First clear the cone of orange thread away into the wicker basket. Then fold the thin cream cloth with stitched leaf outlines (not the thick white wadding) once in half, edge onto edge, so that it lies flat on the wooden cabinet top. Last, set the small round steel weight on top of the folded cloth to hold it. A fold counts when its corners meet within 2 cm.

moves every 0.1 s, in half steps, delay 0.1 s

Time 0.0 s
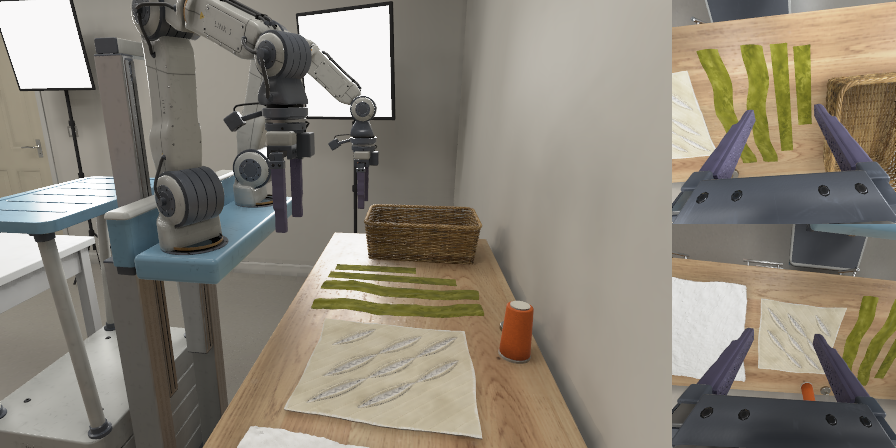C518 R479556417500600500518500598080e423470458 L517578537500600500518500598080e458471545

hold
R517510505496498495500
R544526511493492488500
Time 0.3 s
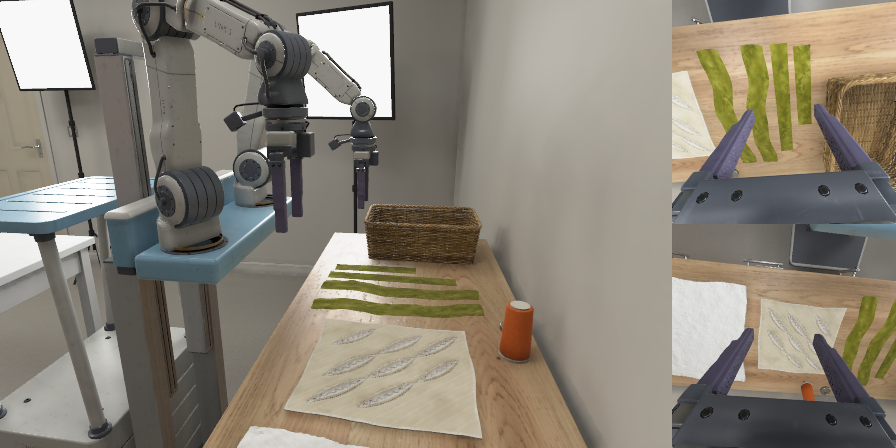C518 R480556417500600500518500598080e423470458 L517578537500600500518500598080e458471545

R576544521488488479500
R601556527485484471500 L500500500
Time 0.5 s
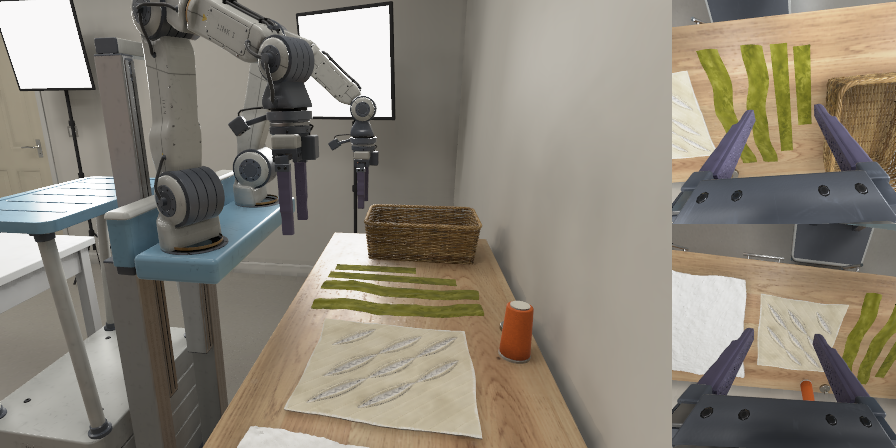C518 R483558418503600498516502599080e423470458 L517578537500600500518500598080e458471545

R615564531485484468500
R620566535487486464500
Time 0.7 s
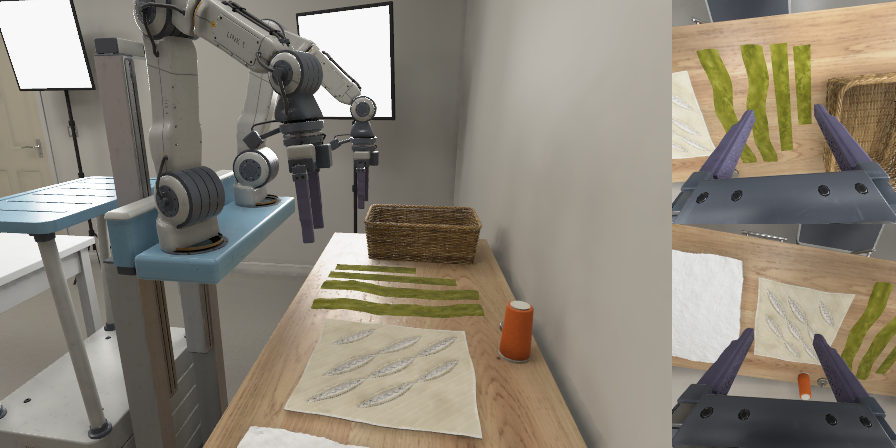C518 R491563420511599494512505599080e425470457 L517578537500600500518500598080e458471545

R624568537490488465500
R624568537491490463500
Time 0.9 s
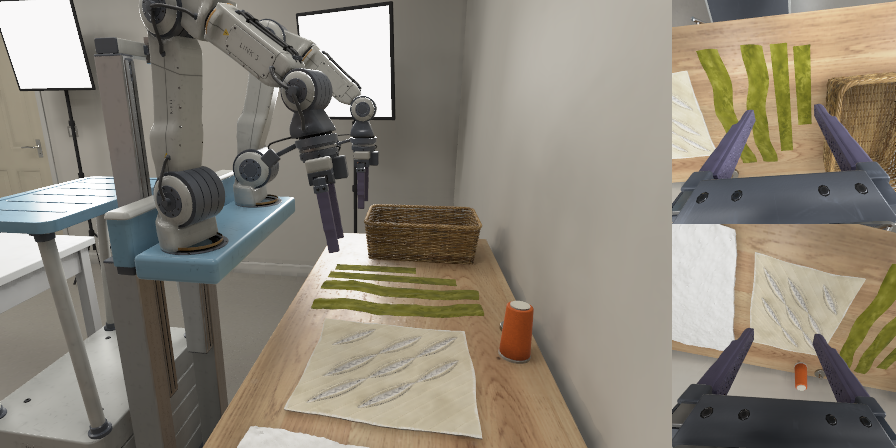C518 R501568422520598491509508599080e429470455 L517578537500600500518500598080e458471545

R624568539494492464500
R624568539496492463500
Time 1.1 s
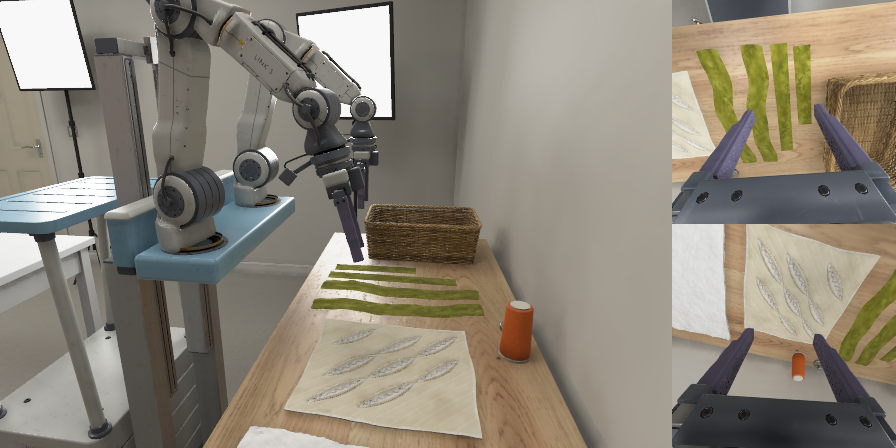C518 R511574425529595489507509599080e434470453 L517578537500600500518500598080e458471545

R624568539497494464500
R624568539498496463500
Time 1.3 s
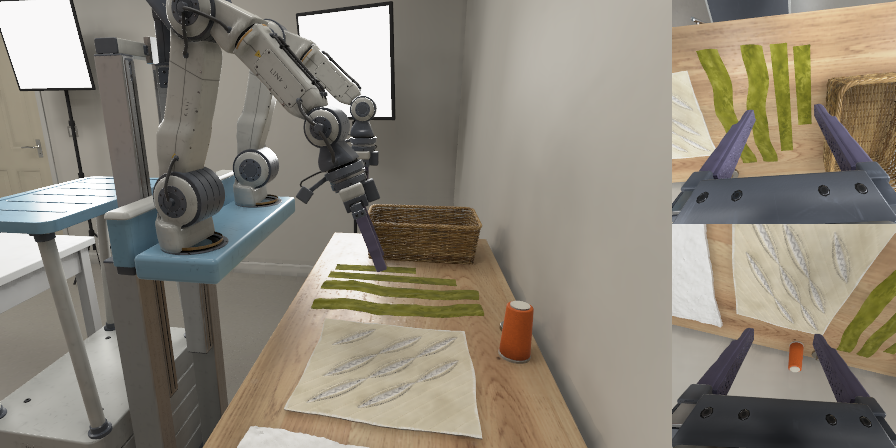C518 R520579428538592489506510599080e441471451 L517578537500600500518500598080e458471545

R625566538500498462500
R625566541502498460500
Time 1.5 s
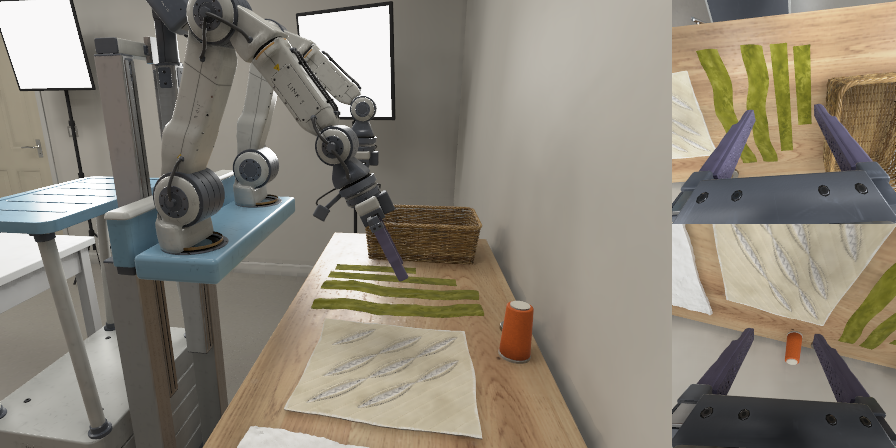C518 R530585431547588489506510599080e450474450 L517578537500600500518500598080e458471545

R625568538503500459500
R624570537505500458500
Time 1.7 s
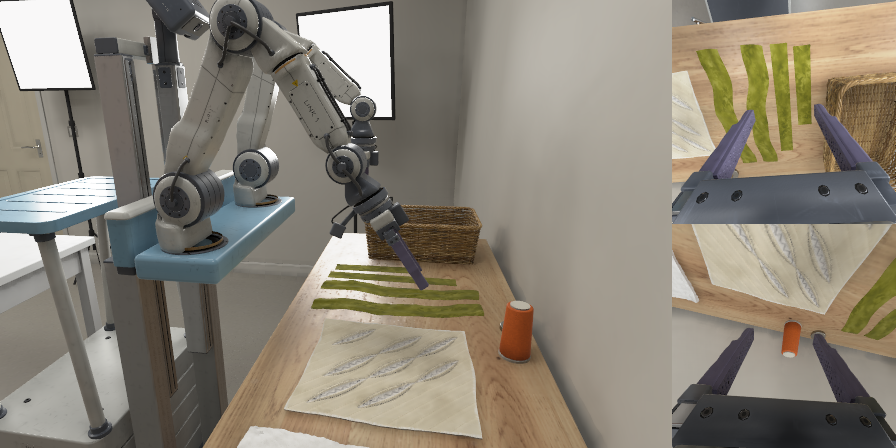C518 R540590434556582489507509599080e459477449 L517578537500600500518500598080e458471545

R619572528506502457500
R613576517506504457500
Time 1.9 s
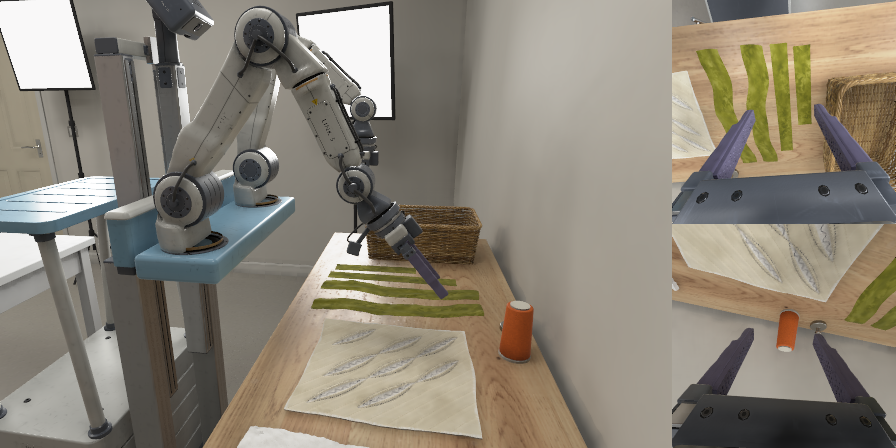C518 R550595436565576490508507599080e469482449 L517578537500600500518500598080e458471545

R600574507507506461500
R586566498505508465500
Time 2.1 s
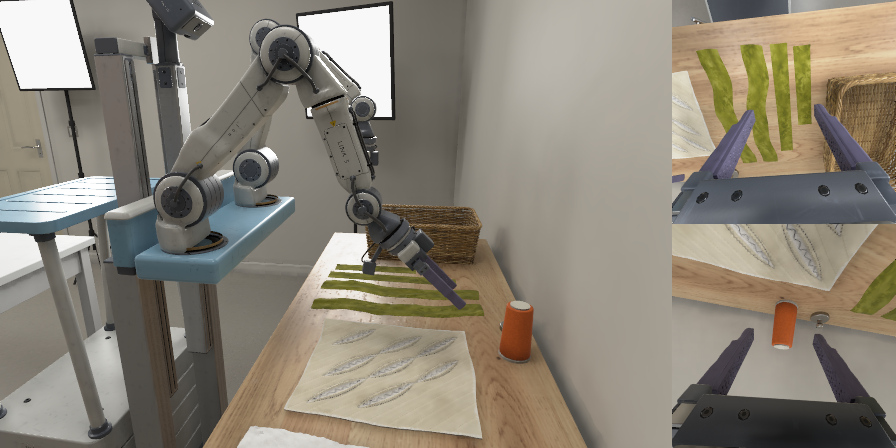C518 R559601438573568490509504599080e479489448 L517578537500600500518500598080e458471545

R560548495504506473500
R535528495
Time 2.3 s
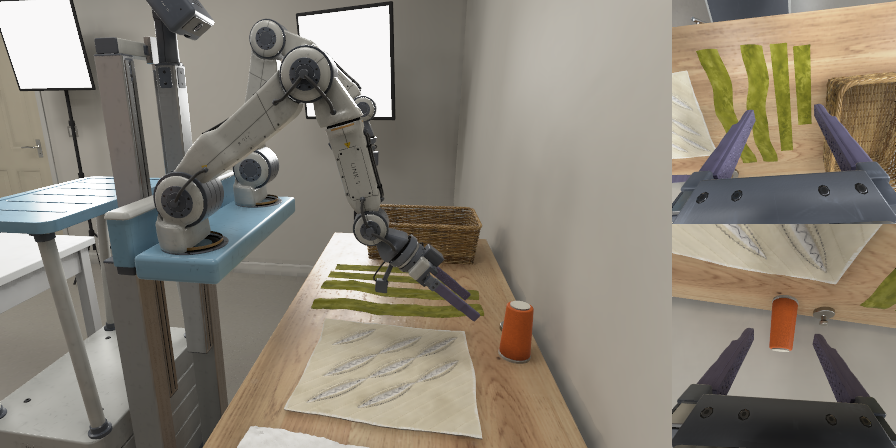C518 R565607438578561490512502599080e487497448 L517578537500600500518500598080e458471545

hold
hold
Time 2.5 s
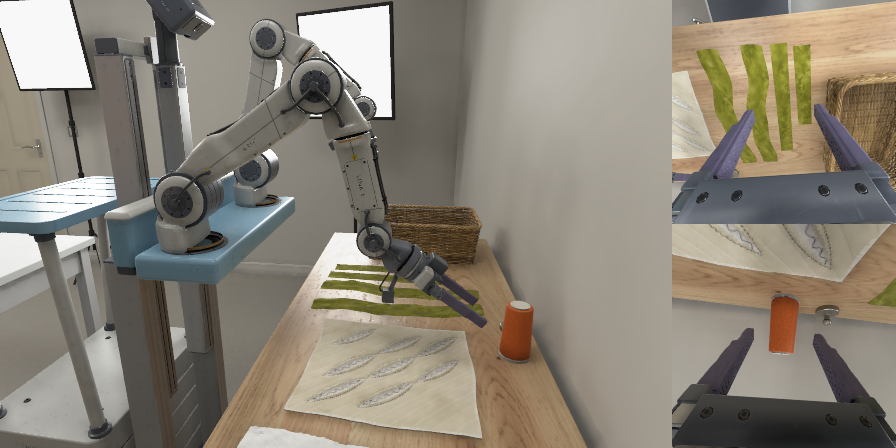C518 R568609437581558489513500599080e491502448 L517578537500600500518500598080e458471545

R502502499
hold
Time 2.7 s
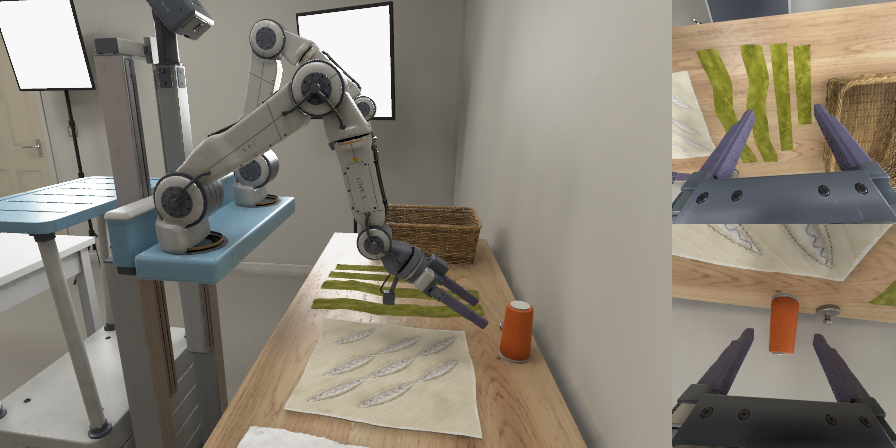C518 R568609437581558489513500599080e492503447 L517578537500600500518500598080e458471545

hold
R513510497
R535524495
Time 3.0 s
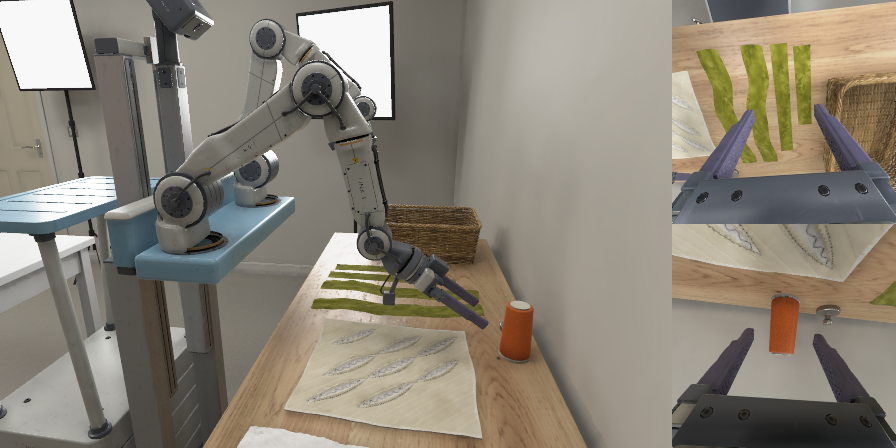C518 R568609437581557489513500599080e492503447 L517578537500600500518500598080e458471545

R558542492
R577556490
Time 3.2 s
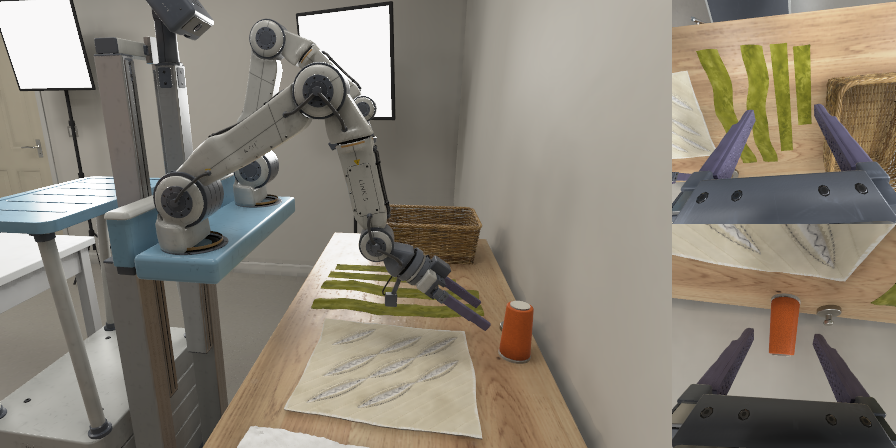C518 R570610437581557489513500599080e493505447 L517578537500600500518500598080e458471545

R585564488
R588566489
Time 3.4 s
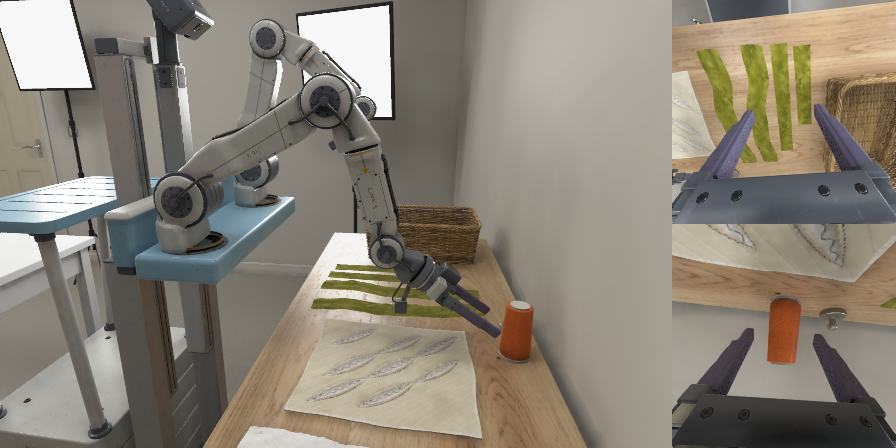C518 R576614436581557489513500599080e496510447 L517578537500600500518500598080e458471545

R578558489
R565548492
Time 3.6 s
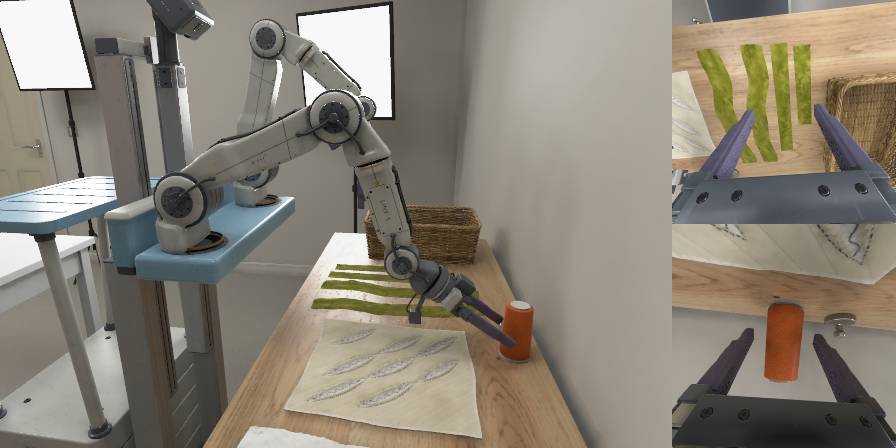C518 R583620435581558489513500599080e500517446 L517578537500600500518500598080e458471545

R543532493
R525518496
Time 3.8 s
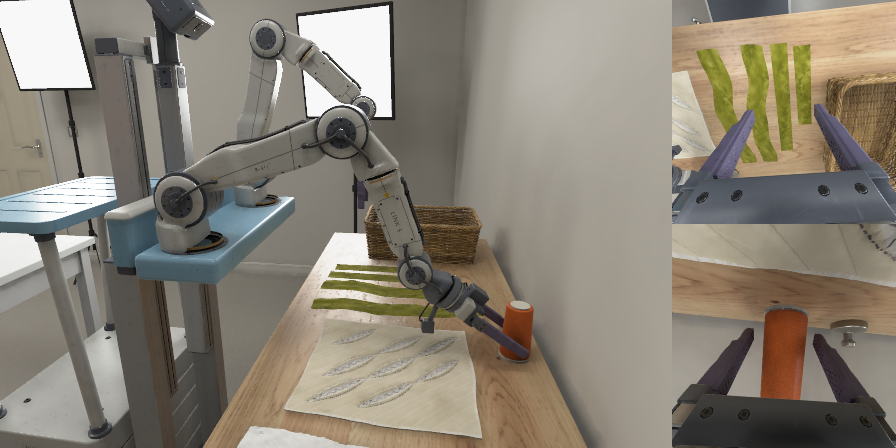C518 R589624435581558489513500599080e503523446 L517578537500600500518500598080e458471545

hold
R504502499502500499460
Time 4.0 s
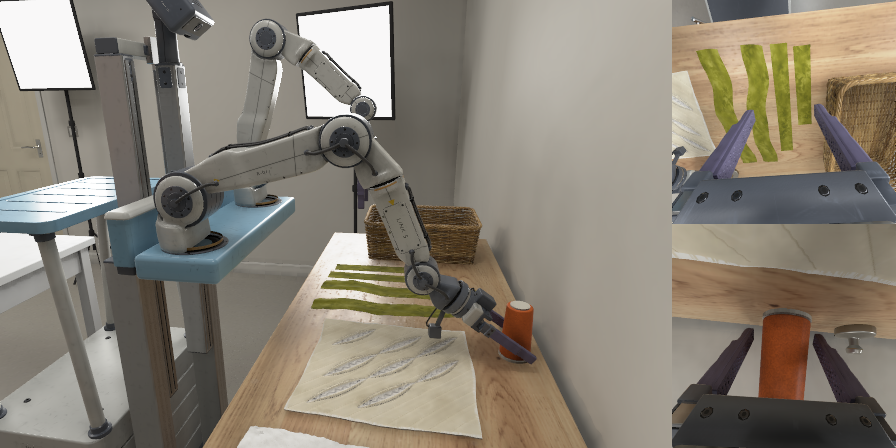C518 R591626434581558489513500599080e504526446 L517578537500600500518500598080e458471545

R500500500502500499460
R500500500500500500460
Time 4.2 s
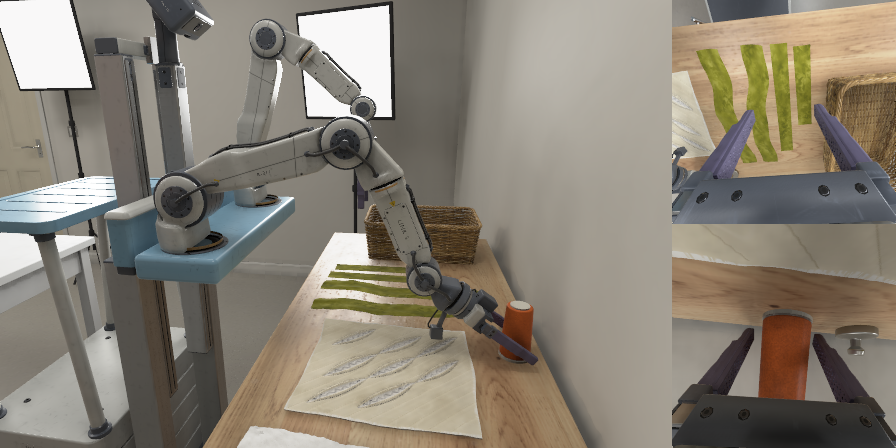C518 R592626434581557489513500599066e504526446 L517578537500600500518500598080e458471545

R500500500500500500490
R500500500500500500490
R500500500500500500490
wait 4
R492474509500490500500 L507492489499514498500
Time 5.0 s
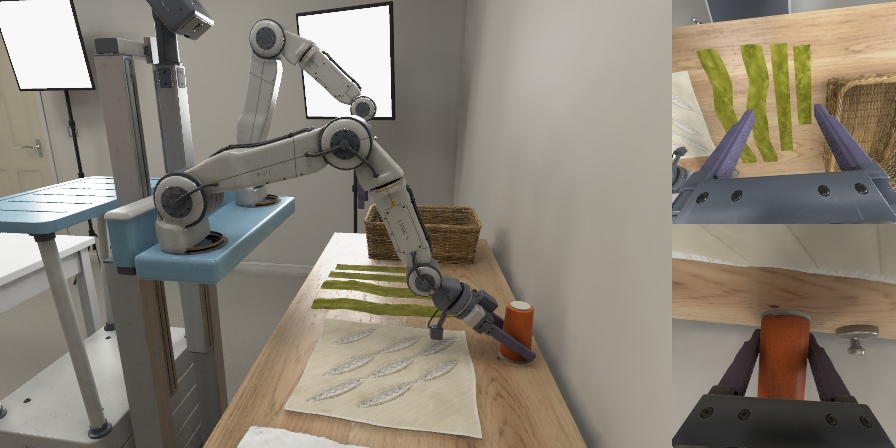C518 R592626434581557490513500599055e504526445 L517578537500600500518500598080e458471545

R485448520500480500500 L517484479498530497500
R477418532499468498500 L523478468498540497500
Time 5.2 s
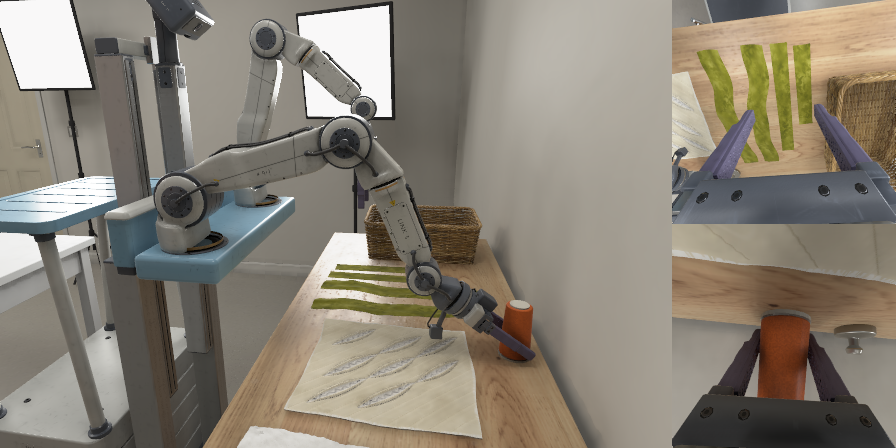C518 R591625435581557491511500599055e504526445 L517577536500600499521501598080e458471545

R467408545500462500500 L525476464495546497500
R456412561500458500500 L525476464495546497500
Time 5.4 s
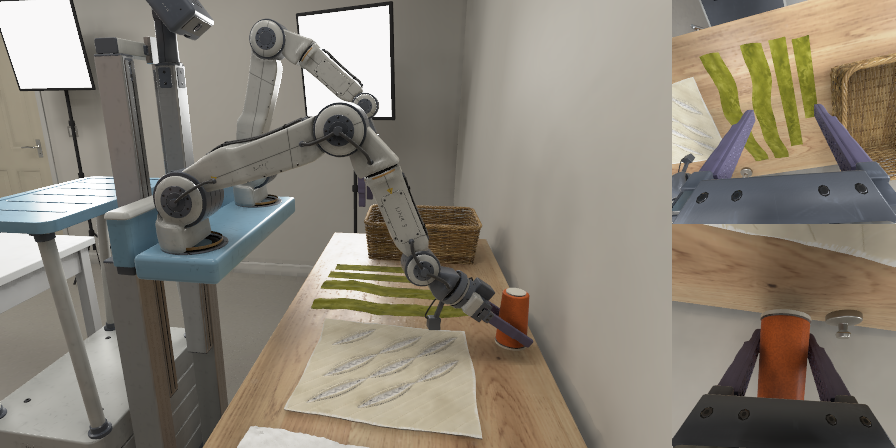C518 R589618437582557498502500600055e501520444 L519575533501600499532501595080e458471544

R447424575500456500500 L525474464495548497500
R441438586500454500500 L525474464495548497500
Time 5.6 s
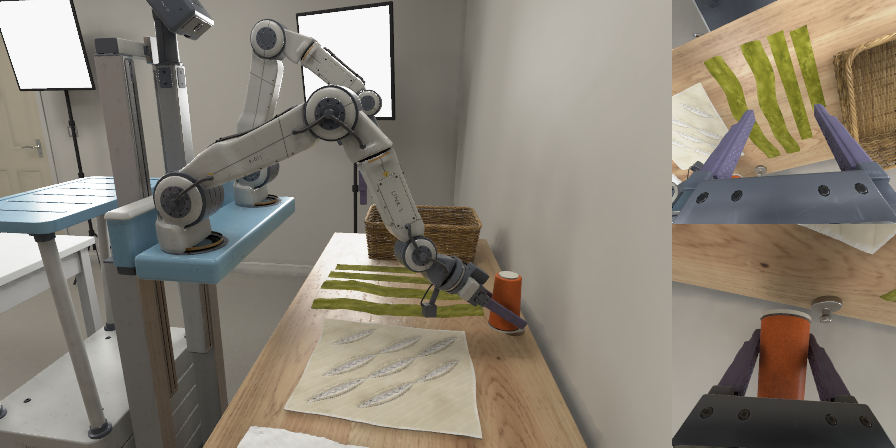C518 R586611442582557507491500600055e498513444 L521574531502600497544502590080e459471544

R438450596500454500500 L525476464495548497500
R436460602501454502500 L528476465496548495500
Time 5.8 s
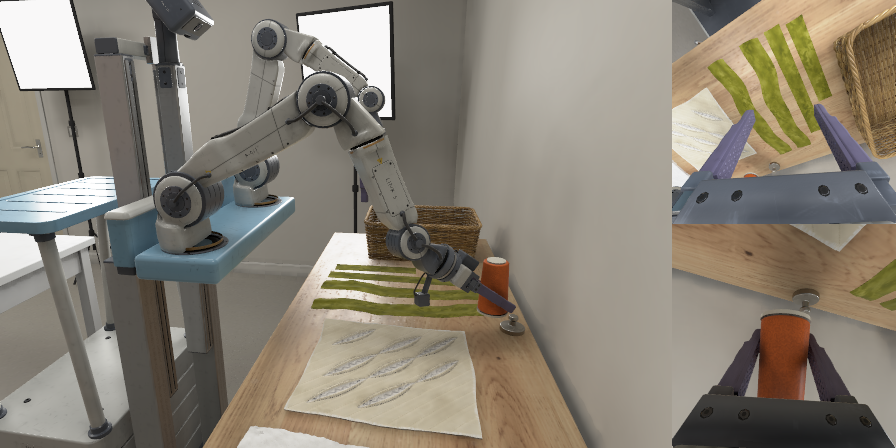C518 R582606449580557517479501598055e495508444 L523572528502600495556503583080e459471544

R436466605501454502500 L525476464496548495500
R434470606501454502500 L525474464496548495500
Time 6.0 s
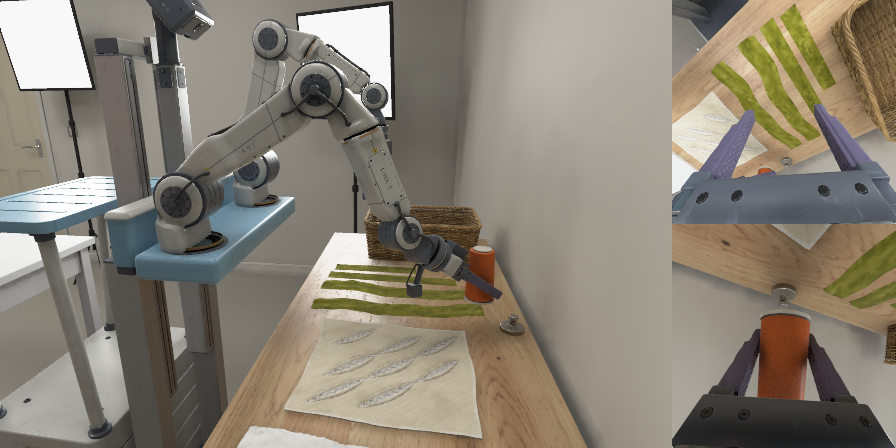C518 R577603457578557527467501594055e492504445 L525570525502600494566503575080e460472543

R431470606500454500500 L525474464495546497500
R431472606500454500500 L525474464495546497500
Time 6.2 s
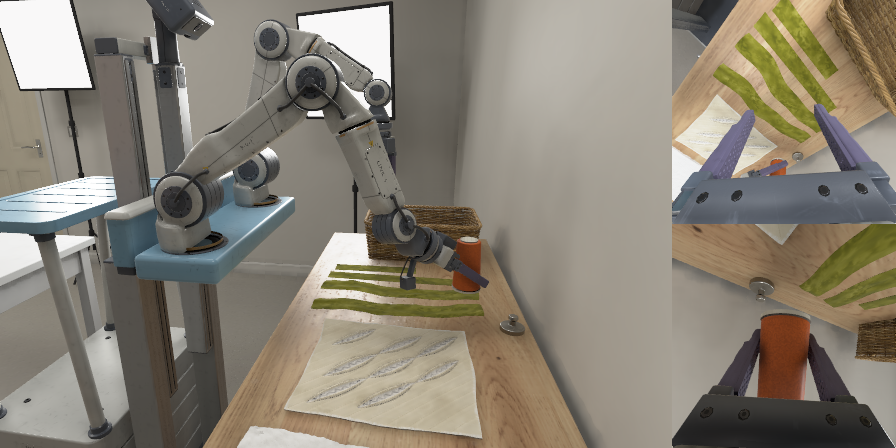C518 R571601465573557536456500590055e490501446 L527568522503600493575503566080e461472543

R433472605500454500500 L525476464495548497500
R433472605500456500500 L525476464495548497500
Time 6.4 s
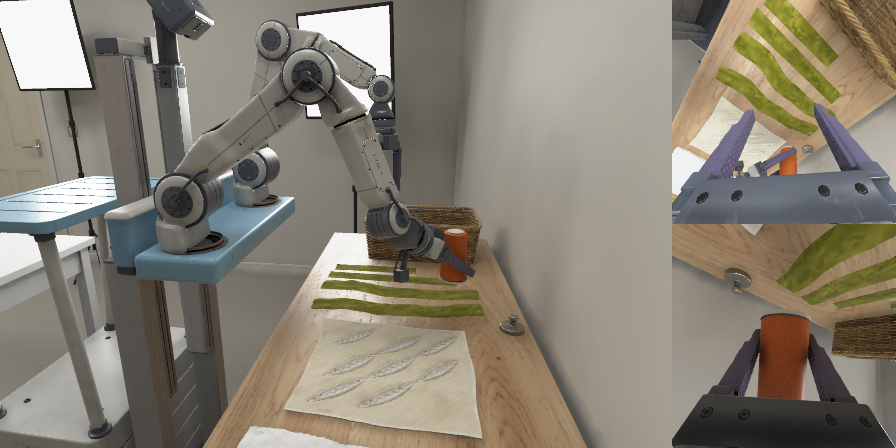C518 R566599473569557545445501583055e488498448 L529566519502600491583503555080e462472542

R431472603500456500500 L525476464495548497500
R430470605501456502500 L525474464496548495500
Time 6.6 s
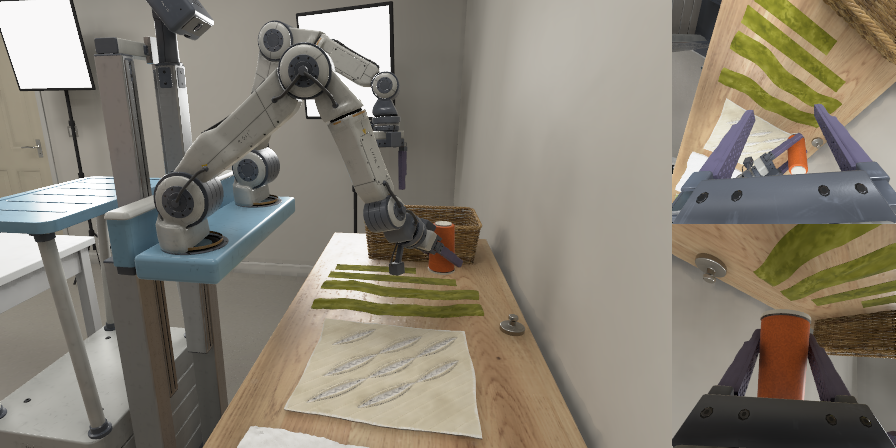C518 R561597481563557553435501576055e486496450 L532564517502599489590503544080e464473541

R430470602501454502500 L525474464496548495500
R430470602501454502500 L525476464496546495500
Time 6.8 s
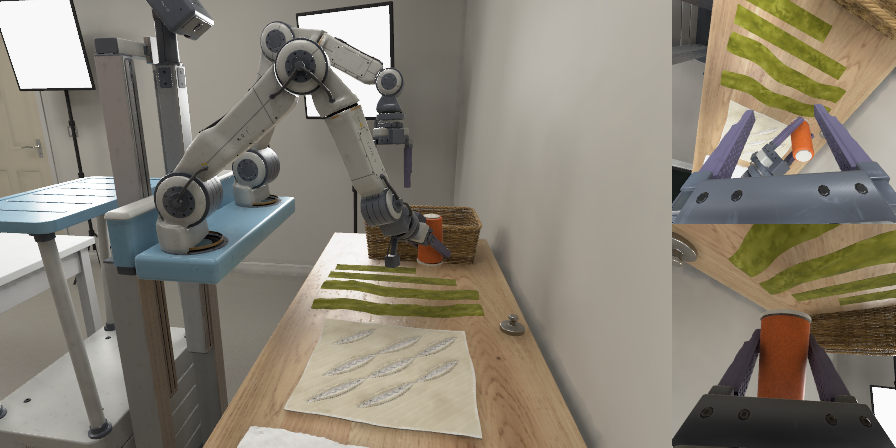C518 R555594490556558560427501568055e484494453 L534562514502599488595502531080e466473541

R432472598500456500500 L525476464495546497500
R437476588500462500500 L525476464495546497500
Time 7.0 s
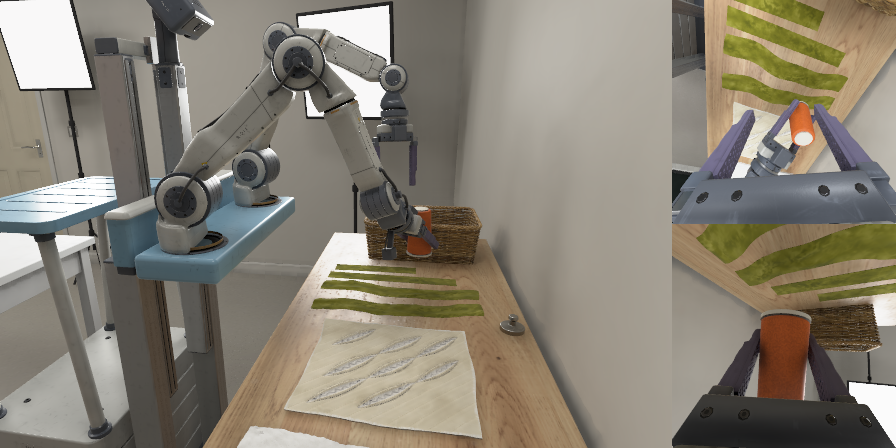C518 R550592498548558566419500558055e483492455 L536560511501599487598501519080e467474540

R446480574502468499500 L524476466496546498500
R465486549502478499500 L518482475498534497500
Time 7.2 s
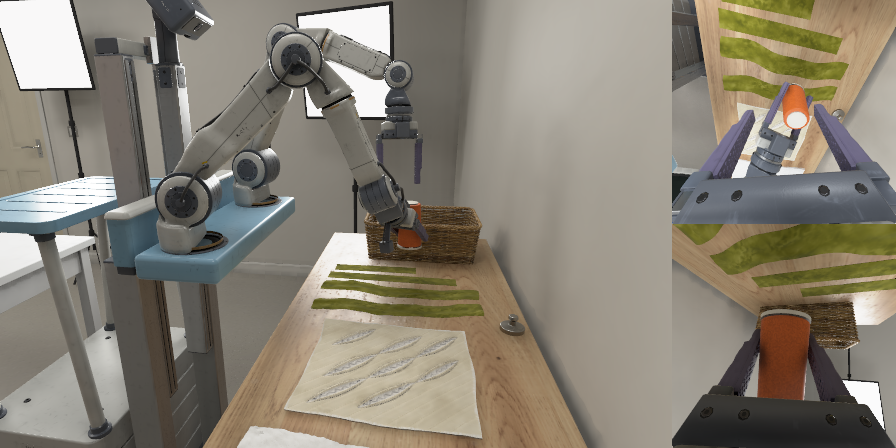C518 R545590505541558571413500550055e481491458 L538558508500599485600501506080e469475539

hold
hold
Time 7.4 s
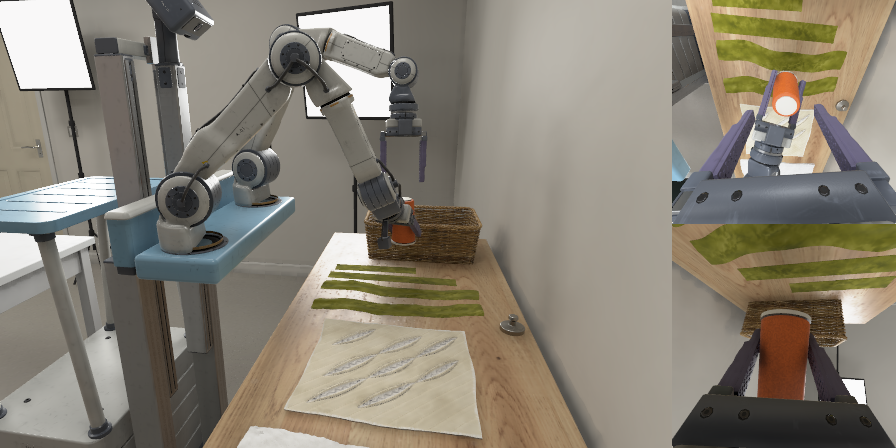C518 R542589509537557573410501544055e480490459 L539556506499599485600500496080e471475538

hold
hold
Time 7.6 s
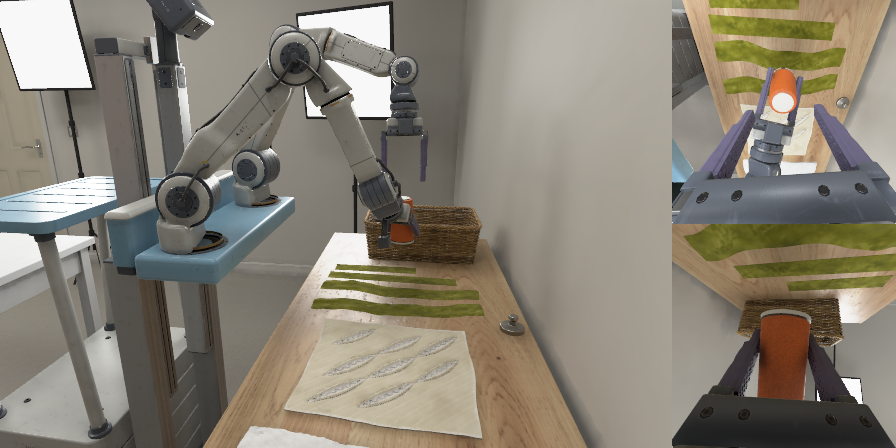C518 R542589509536557574410501543055e480490460 L539556506499599485600500495080e472476538

hold
L499526496
L498554491
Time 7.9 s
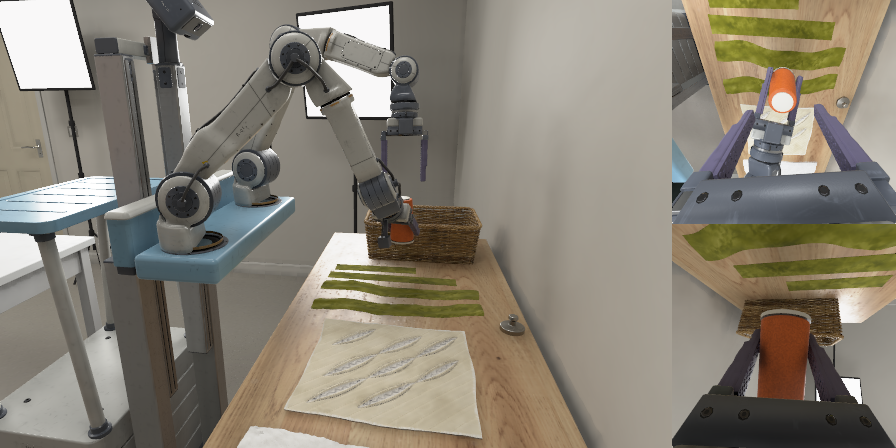C518 R542589509536557574410501543055e480490460 L539556506500599484600500495080e472476538

L497582487
L499592486
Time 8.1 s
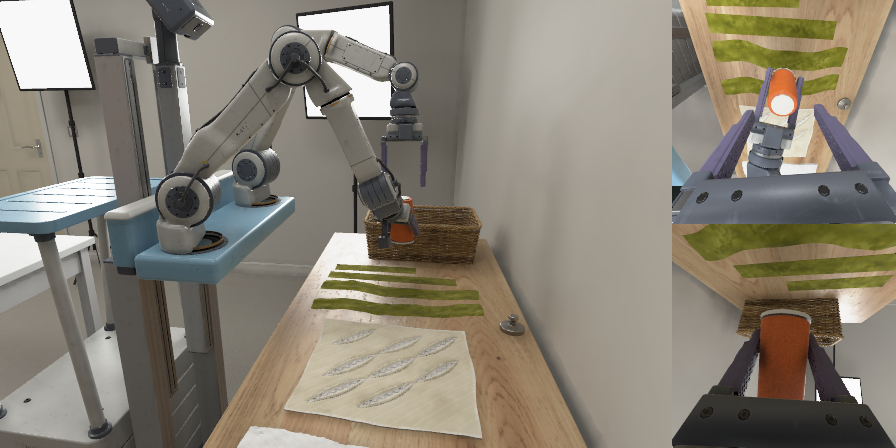C518 R542589509536557574410501543055e480490460 L539561505499599484600500495080e473476537

L497586487
L498572488
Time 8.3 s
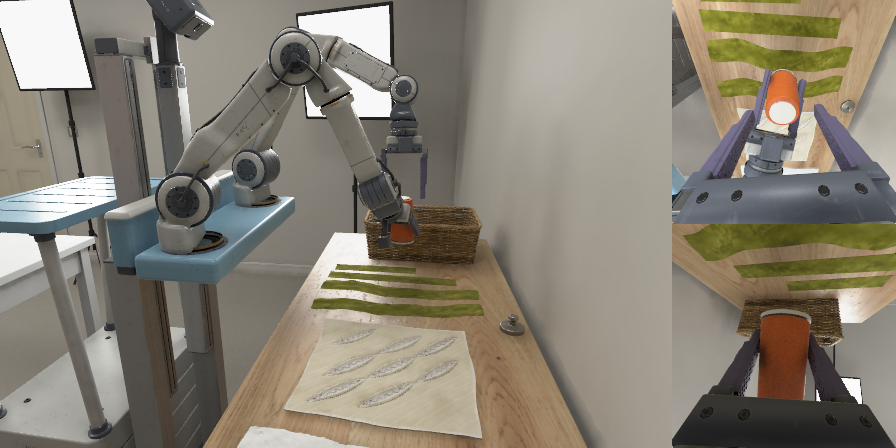C518 R542589509536557574410501543055e480490460 L539568504499599484600500495080e475477536

L499546493
hold
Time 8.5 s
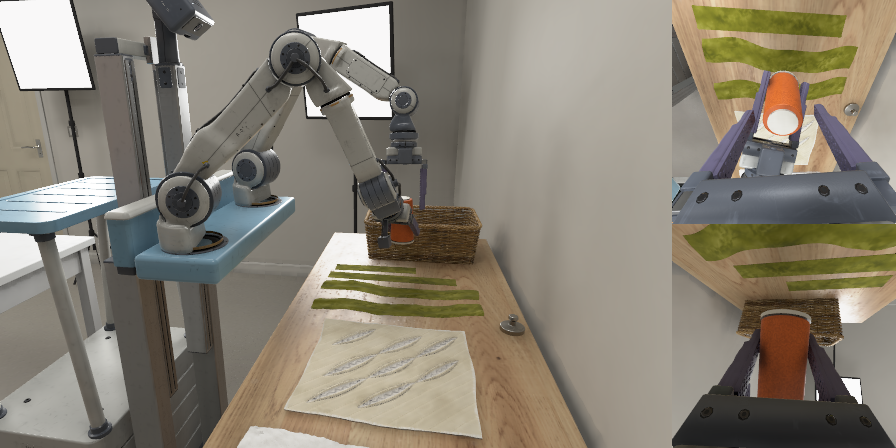C518 R542589509536557574410501543055e480490460 L539573503499599484600500495080e477478535

hold
L500502500500500500460
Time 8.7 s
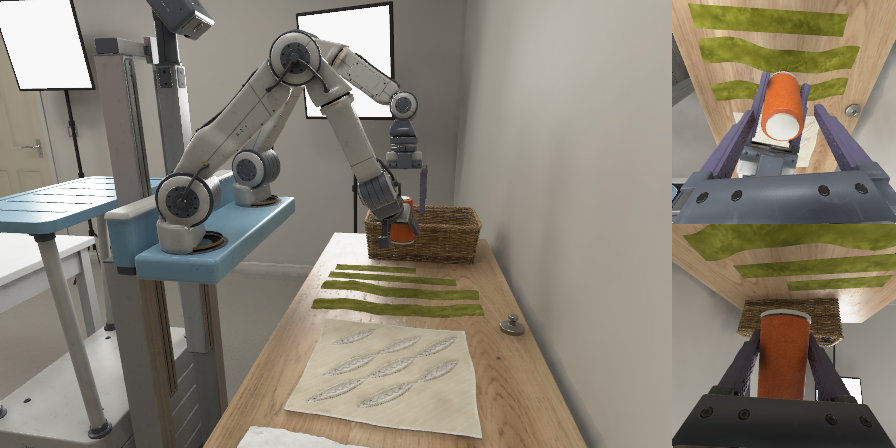C518 R542589509536557574410501543055e480490460 L539576503499599485600500495080e478479534

L500500500500500500460
L500500500500500500460
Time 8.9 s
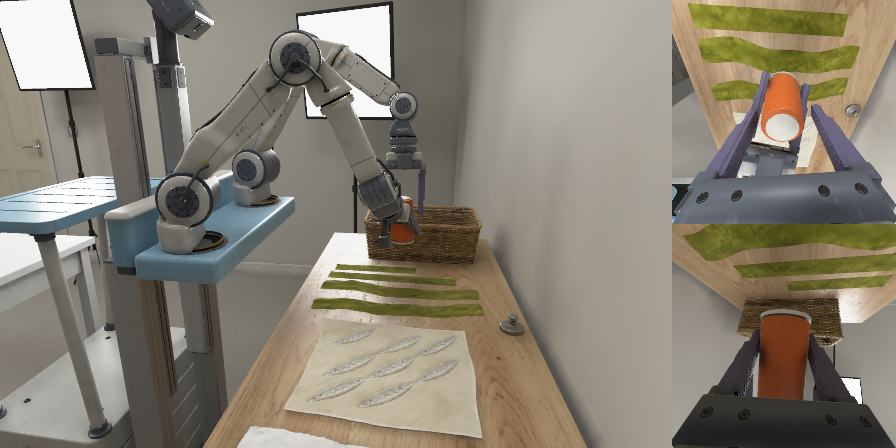C518 R542589509536557574410501543055e480490460 L539576503499599484600500495056e478479534

L501500502500500500460
L500500500500500500490
L500500500500500500490
L500500500500500500490
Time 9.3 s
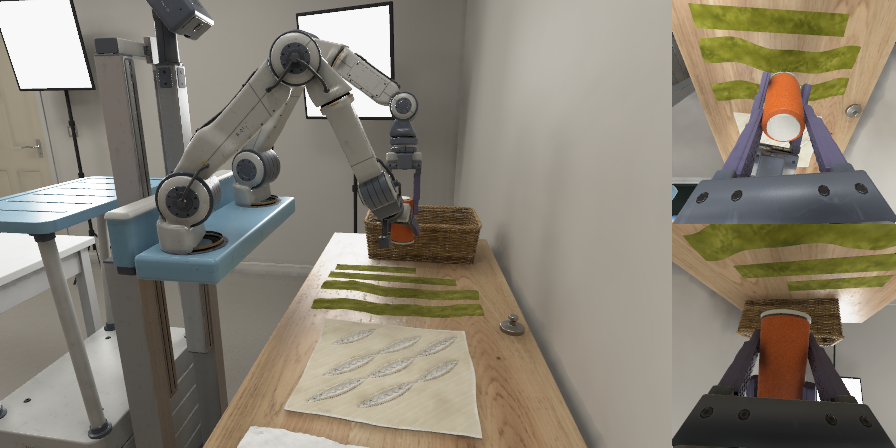C518 R542589509536557574410500543055e480490460 L539576503499599485600500495050e478479534

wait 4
R500498500500500500525
hold
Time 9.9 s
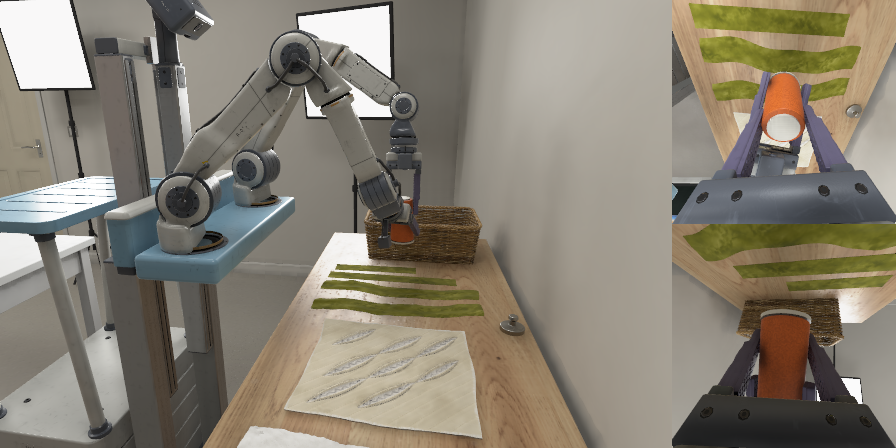C518 R542589509536557574410500543055e480490460 L539576503499599485600500495050e478479534

hold
R500500500
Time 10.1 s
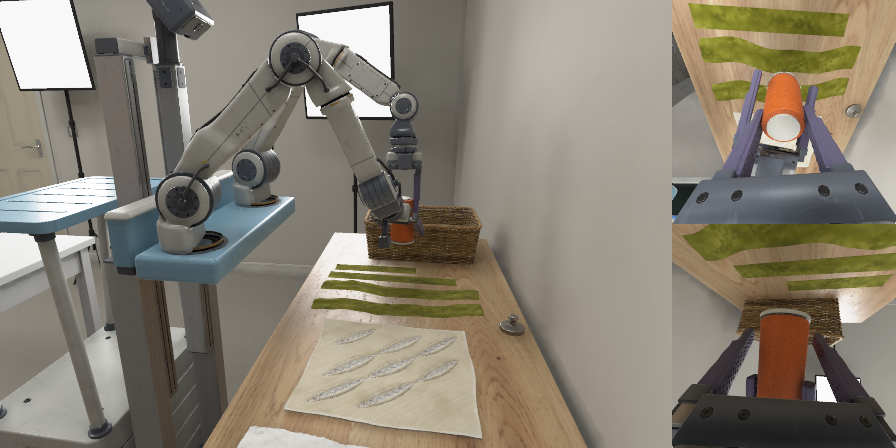C518 R542589509535557574410500543080e480490460 L539576503499599484600500495050e478479534

R497496492495502497500 L503496513500492500500
R493486478486504488500 L510488535500476500500
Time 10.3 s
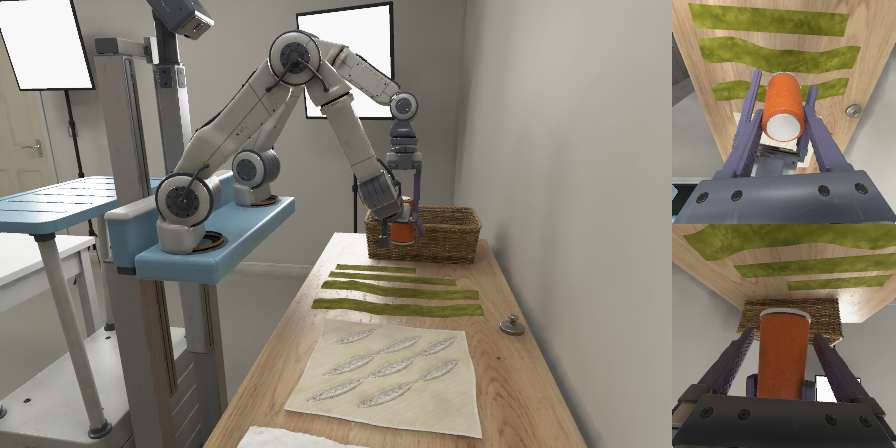C518 R542589509536557574410500543080e480490460 L539576503499599485600500495050e478479534

R487476464478506482500 L518482557500464500500
R485472456471508480500 L521480571500454500500
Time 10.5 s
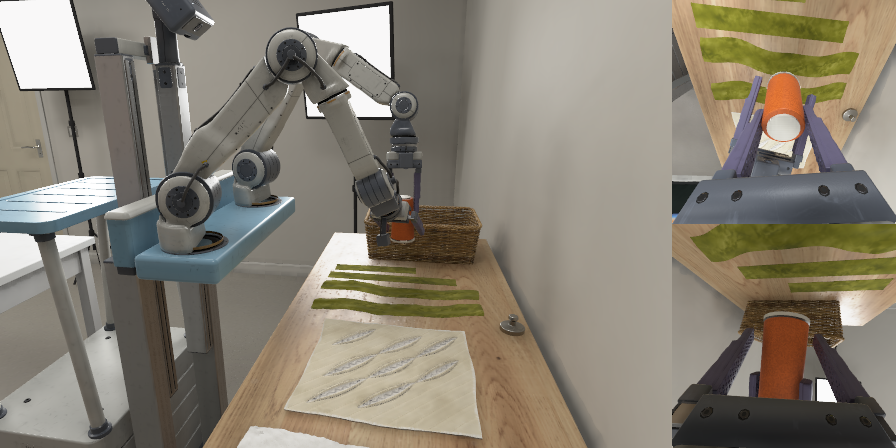C518 R541588508538559571410505544080e479489460 L540575506500599484600500501050e478479535

R484472451468508479500 L522482579500452500500
R484470448468508479500 L522486582500450500500
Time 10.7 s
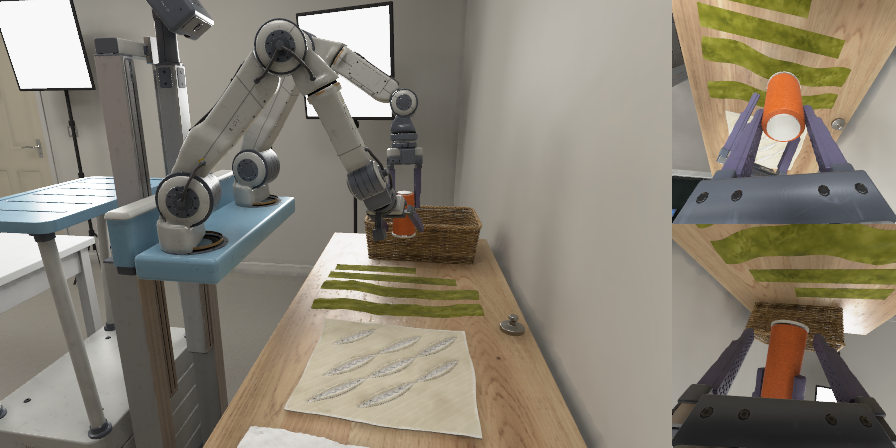C518 R540585504543562566412514545080e474485459 L542574511502599484599500514050e477478537

R486472444467508481500 L522490582502450499500
R488478440466510483500 L522492582502450499500
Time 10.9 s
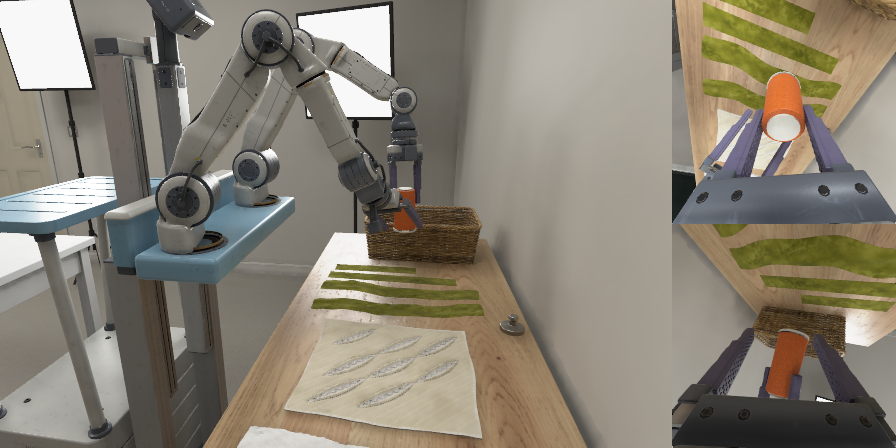C518 R539583500548565559414523546080e469482459 L544573518504599485596500527050e477477540

R492486435465510485500 L522494582502450499500
R496494431463510489500 L521494583500450500500
